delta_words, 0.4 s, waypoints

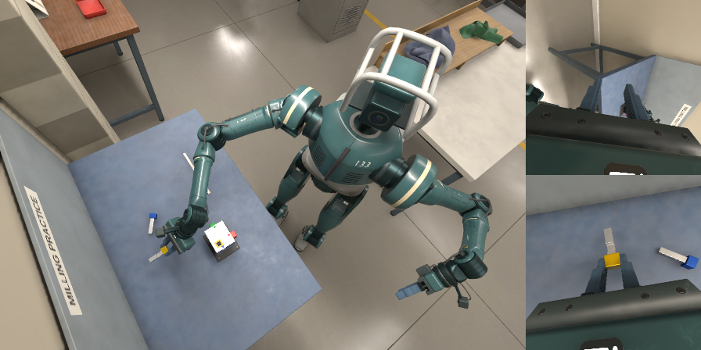R -246 998 182, -54 77 -34, -60 -7 79, 23. L 521 883 37, -64 69 -33, -65 -72 -22, 38. Base. Camera 1092, 8 90 44, 100 -9 0

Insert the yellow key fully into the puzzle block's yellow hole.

R right 21 up 13 away 3 tipaway 13 ccw 18 tipleft 8 close 23 B500500500
